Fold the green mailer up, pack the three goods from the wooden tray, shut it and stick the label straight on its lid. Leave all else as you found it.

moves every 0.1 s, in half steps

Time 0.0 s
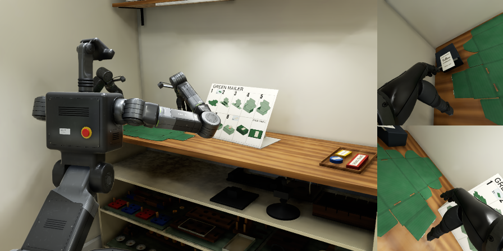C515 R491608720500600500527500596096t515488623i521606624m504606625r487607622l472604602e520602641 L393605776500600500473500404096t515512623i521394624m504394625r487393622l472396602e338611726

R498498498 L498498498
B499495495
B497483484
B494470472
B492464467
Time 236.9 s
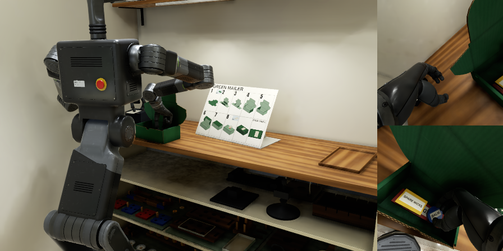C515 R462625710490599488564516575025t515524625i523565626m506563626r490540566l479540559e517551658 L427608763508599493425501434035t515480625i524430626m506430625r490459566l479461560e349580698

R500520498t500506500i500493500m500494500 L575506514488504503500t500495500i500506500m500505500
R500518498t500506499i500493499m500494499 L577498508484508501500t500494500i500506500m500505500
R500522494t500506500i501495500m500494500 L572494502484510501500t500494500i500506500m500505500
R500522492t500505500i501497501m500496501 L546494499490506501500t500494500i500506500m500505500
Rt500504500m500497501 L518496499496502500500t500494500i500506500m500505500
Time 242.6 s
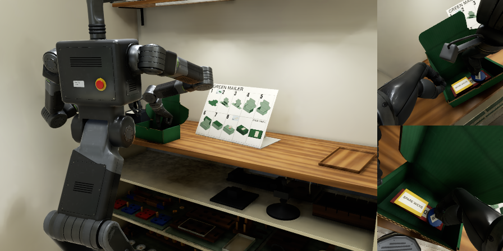C515 R462627711489599489564515576000t514541624i522546624m506548624r490543556l478542551e517553658 L430607725529596495431518430000t515456623i523451625m506450624r490457556l478458551e337595674

hold
hold
R497472490506500494500 L504498498500498504500
R497430482513500487500e508466508 L506500496500498508500
R506406466523494489500m499494497e530454492 L506500492500498508500
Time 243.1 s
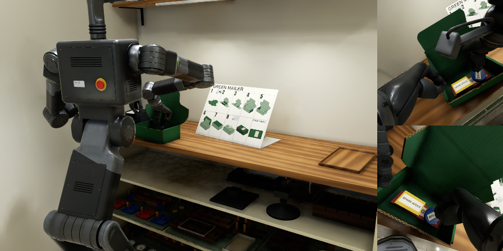C515 R462618709494600495564507577000t515541624i523548624m507548624r490543556l478542551e517550658 L431607725526596495431515429000t515456623i523451625m506450624r490457556l478458551e338595675

R519420437526486495500e554460465 L504500492500498508500
R533442412526480501500e573472436 L504500492498496508500
R545460401524478503500 L506500492501496510500
R565476412518484499500 L506500492501498510500
R585488433512494495500e571480398 L506498494500498508500
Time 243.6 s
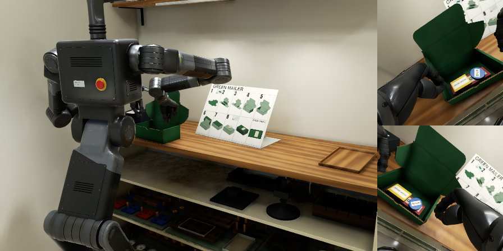C515 R474607689495599514552490585000t515541624i523548624m506548624r490543556l478542551e534543642 L432608724519598496432510427000t515456623i523451625m506450624r490457556l478458551e342595676

R600496455505502490500e561474401 L504500494498498508500
R603498472501504490500e549468405 L508504496499498510500
R586500503496504496500 L542516494499496520500
R566502534492502502500 L580532492500494528500
R555502551492500506500 L584544493500494530500
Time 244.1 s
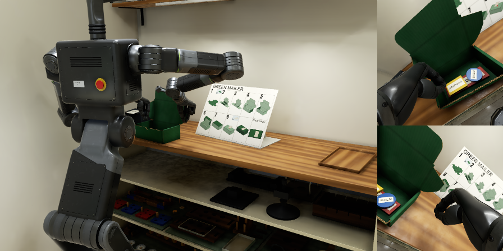C515 R495607689499599512554490584000t515541624i523548624m506548624r490543556l478542551e545536623 L442613722503600495434498425000t515456623i523451625m506450624r490457556l478458551e354595680

R553500555492500508500 L562554497495496526500
R551498553493500510500e504476494 L532558498491498519500
R545496554493500510500e502476502 L510558499491500513500
R531496552493496510500e499484510 L498546502492500506500
R515494557495494512500e495486520 L498536502
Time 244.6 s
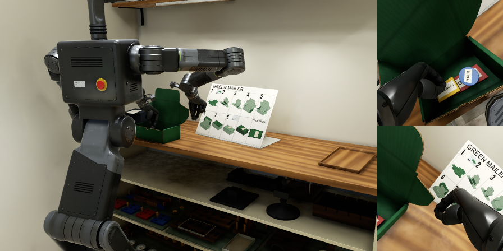C515 R506608703489599505553501585000t515541624i523548624m506548624r490543556l478542551e546531622 L447626722490599488436484425000t515456623i523451625m506450624r490457556l478458551e366596682

R501490564497492516500 L498526502
R491490565499490516500 L498520500500500500500
R490492545501492512500 L496520498
hold
R498498502500500500500
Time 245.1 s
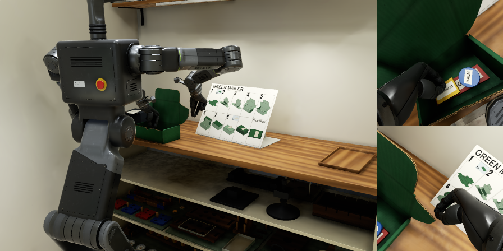C515 R505606713479598503547507588000t515541624i523548624m506548624r490543556l478542551e544530628 L448628723491599489436485425000t514457624i523454624m506451624r490457556l478458551e367596681

R498498500
hold
R483498487502502500500
R458498462506502502500
R435500445510504503500
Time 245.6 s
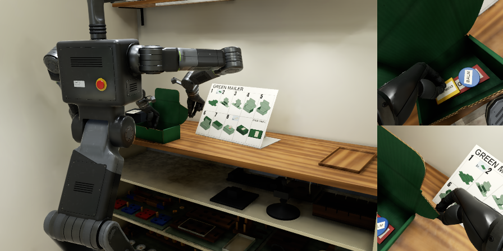C515 R500606709479598506548505587000t515541624i523548624m506548624r490543556l478542551e544531627 L448628723491599488436485425000t514457624i523454624m506451624r490457556l478458551e367596681

R421502444514508505500
R416506461520510507500e494536504
R411508483526510507500
R422512500530508502500
R440516505532506494500
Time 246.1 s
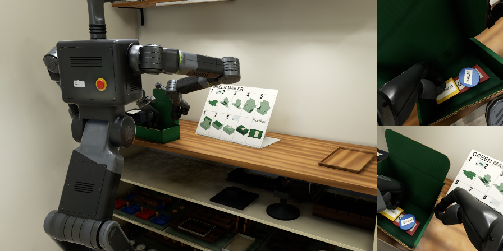C515 R481608703477593528555489583000t515542624i523548625m506548624r490543556l478542551e542541628 L448628723491599489436485425000t514457624i523454624m506451624r490457556l478458551e366595681

R454520504533504486500
R460522504535502482500e468562530
R468518510537502482500e467556528
R481510523537500482500e471546522
R490504531535498482500e471538518
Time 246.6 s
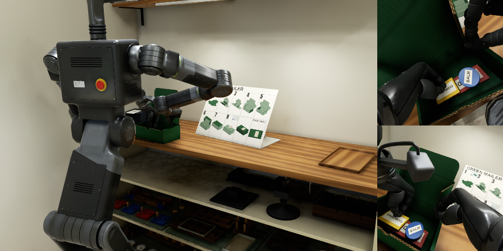C515 R474611706489584553553460575000t515542624i523548625m506548624r490543556l478542551e535556634 L448628723491599489436485425000t514457624i523454624m506451624r490457556l478458551e367596681

R492504534535498480500e473532519
R492504536535498480500
R494504540533498478500
R496504542533498478500
R496504542533500478500t502518493
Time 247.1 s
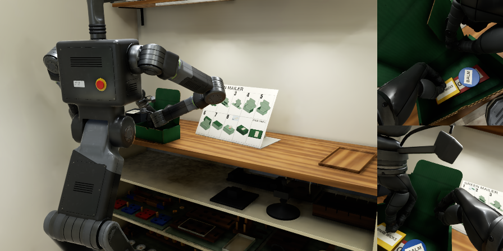C515 R473612717503563577540429557000t515542624i523548625m506547624r490543556l478542551e528564639 L448628723491599489436485425000t514457624i523454624m506451624r490457556l478458551e367596681

R498504538525500483500e469520524
R506502528513500489500e485504517
R509500520
R509500512
hold
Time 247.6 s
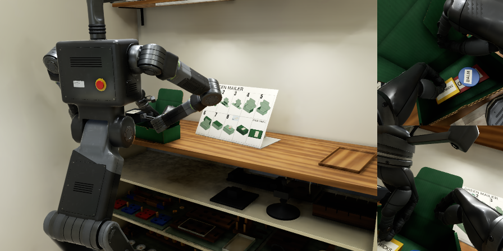C515 R474612721506555583535421550000t515541624i523548625m506546623r490543556l478542551e524566642 L448628723491599489436486425000t514457624i523453624m506450624r490457556l478458551e367596681

L494518498
R504500496492500504500
R501496476481500513500
R500494462473502519500
R499494454469502522500e531476476
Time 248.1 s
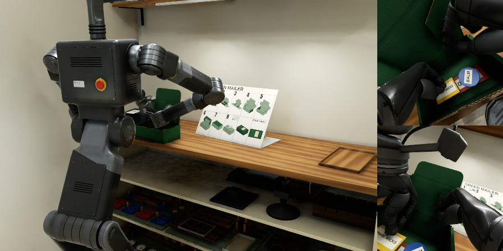C515 R473612717502564577541429557000t515542624i523548625m506547624r490543556l478542551e527564640 L448628723491599488436485425000t514457624i523454624m506451624r490457556l478458551e367596681

R497496452467502520500e533472478
R496494456467502520500e527474481
R494494460467502518500e523476483
R492492460465502516500e519474489
R490488462465504512500e514476497
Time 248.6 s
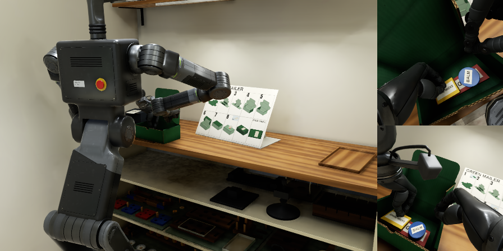C515 R472611704491584554553458574000t515542624i523548625m506547624r490543556l478542551e533558635 L448628723491599489436485425000t514457624i523454624m506451624r490457556l478458551e367596681

R484484463464506508500e505480510
R480480465464508504500e495480522
R478478465462508502500
R483480475470506502500
R489490487
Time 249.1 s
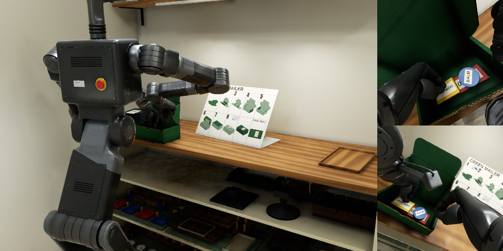C515 R468607695490595529558482579000t515542624i523548625m506547624r490543556l478542551e533553640 L448628723491599489436485425000t514457624i523454624m506451624r490457556l478458551e367595681

R498498496494502500500
R500500500
hold
hold
Re499526484
Re496552466
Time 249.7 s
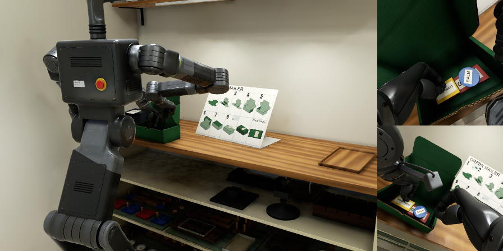C515 R467607695490596528559483579000t515542624i523548625m506547624r490543556l478542551e532555639 L448628723491599489436485425000t514457624i523454624m506451624r490457556l478458551e367596681

Re494566456
Re488568455
Re484568455
Re477566453
Re473564453
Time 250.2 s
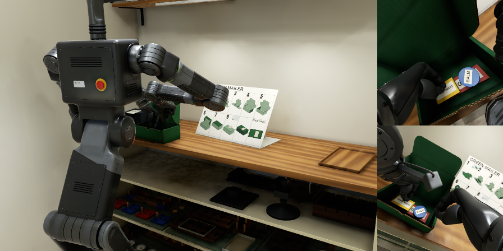C515 R468607695490596528559483579000t515542624i523548625m506547624r490543556l478542551e529572628 L448628723491599489436485425000t514457624i523454624m506451624r490457556l478458551e367596681

Re470562456
R498500502e464562456
Re458560456
Re453560454
Re447558455
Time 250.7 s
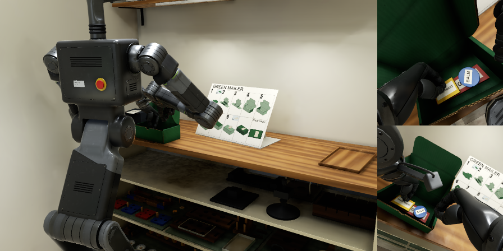C515 R467607695490596528559483579000t515542624i523548625m506547624r490543556l478542551e519587617 L448628723491599489436485425000t514457624i523454624m506451624r490457556l478458551e367595681

Re441556455
Re438552457
R506500494496492496500e464532466 L496506496e494498504
R515498483489480491500 L500492494500500502500e495494510
R523496477483470489500 L503470490504500498500e496494508
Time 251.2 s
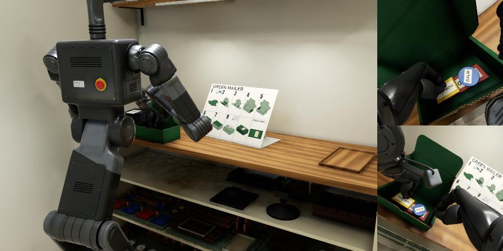C515 R468607694490596525555484582000t515542624i523548625m506547624r490543556l478542551e510596608 L448627722490599488436485425000t514457623i523452624m506450624r490457556l478458551e366595682

R527496473483466489500 L507450488508498494500e498496504
R533500474485464491500 L505434484511498489500
R541506480490464493500 L503428480515500487500
R551510489494462498500 L497426480519500483500
R558516497498462502500 L493432482521500481500
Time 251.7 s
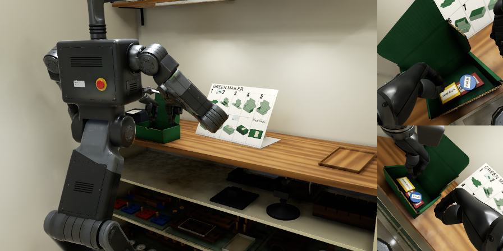C515 R478608688493599510524491597000t515542624i523548625m506547624r490543556l478542551e526584601 L450612719500600500436499423000t515456623i523451625m506450624r490457556l478458551e364595682

R563520517498462506500 L487436485523500481500
R566526542496464508500 L485438487523500481500
R568528566495468510500 L485438491523500481500
R564530579495470510500 L490436499523500481500
R548528581497468510500 L500432504521500481500
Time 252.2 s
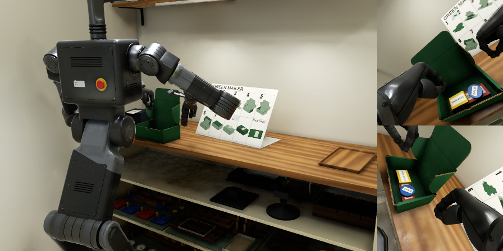C515 R493614696485599504497495600000t515542624i523548625m506547624r490543556l478542551e536572601 L448598717515597518437523425000t515456623i523451625m506450624r490457556l478458551e358596680

R529526583499464512500 L506426508521500481500
R510526578501464512500 L513422511523500481500
R500526572503462510500 L517422513523500483500e517488521
R483522563505462510500 L523430523519500485500
R467518554505462512500 L534440532515500487500
